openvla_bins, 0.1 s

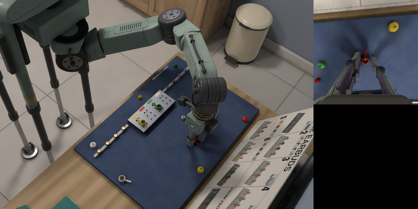R 118 104 1127, -8 57 82, -69 56 -46, 27. Base. Camera 1006, 8 -57 -82

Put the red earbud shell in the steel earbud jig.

128 128 128 128 128 127 32 128 128 128
